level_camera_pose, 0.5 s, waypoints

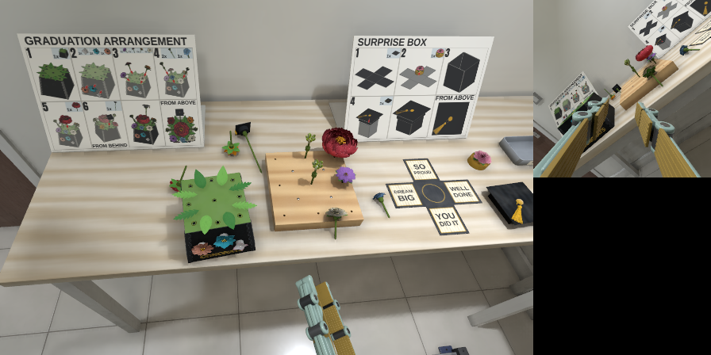R 133 597 173, -23 10 97, 64 76 7, 54. Base. Camera 671, 5 80 60, 100 -6 0
R533649293477510597564576507054 B500500500

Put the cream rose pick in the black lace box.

B556445500
